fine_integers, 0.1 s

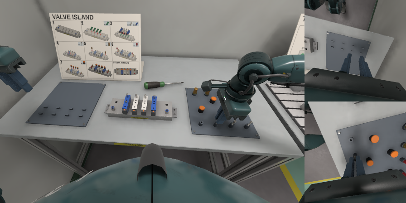R 371 -239 46, 0 0 -100, 100 -7 0, 8. L 415 410 155, 0 0 -100, 7 100 0, 24. Base. Head 0 48. Camera 108 0 430, 67 0 -74, 0 -100 0
37084,-23897,4559,22922,21452,-7,782,41475,41033,15528,1136,31369,-52,2412,0,0,0,-1,8384

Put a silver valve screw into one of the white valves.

37083,-23947,6159,22928,21437,6,20,41476,41032,15528,1136,31369,-51,2412,-5,17,0,-5,8382
